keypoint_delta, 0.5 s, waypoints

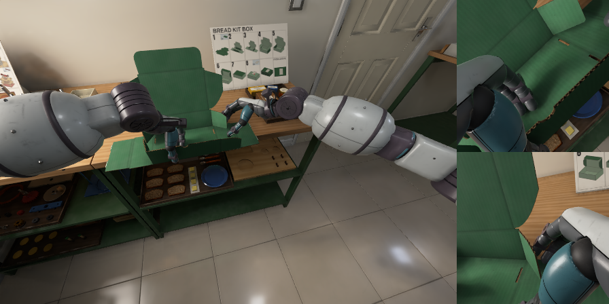R -3 423 547, -71 67 -20, -27 0 96, 76, tips 21 11 153, 30 107 154, 6 106 155. L -181 445 428, 0 100 -9, -2 -9 -100, 56, tips 22 -19 153, 29 -93 154, 6 -97 154. Base. Camera 1320, 0 73 69, 100 0 0

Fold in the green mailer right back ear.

R465497475500498504502499495t500500500i501498500m500500500 L500511503498497489498503498t500500500i501494501m500496501 B500500500
